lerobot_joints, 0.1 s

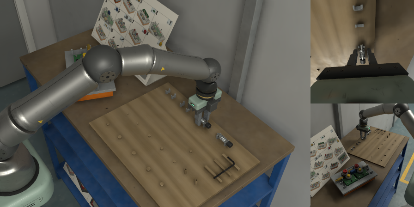R joints 24 51 12 69 -11 62 -102, 660 -193 31, 0 0 -100, 100 1 0, 30. Torso joints 511. Base. Camera -40 -836 1040, 43 56 -71, 80 -61 0
{"j1.pos": 23.8, "j2.pos": 50.8, "j3.pos": 12.0, "j4.pos": 68.5, "j5.pos": -10.6, "j6.pos": 61.9, "j7.pos": -101.6, "grip.pos": 27, "t1.pos": 510.7, "forward.pos": 0.0, "left.pos": 0.0, "turn_left.pos": 0.0}

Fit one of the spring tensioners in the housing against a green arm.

{"j1.pos": 23.8, "j2.pos": 50.8, "j3.pos": 12.0, "j4.pos": 68.5, "j5.pos": -10.6, "j6.pos": 61.9, "j7.pos": -101.6, "grip.pos": 6, "t1.pos": 510.6, "forward.pos": 0.0, "left.pos": -0.1, "turn_left.pos": 0.0}
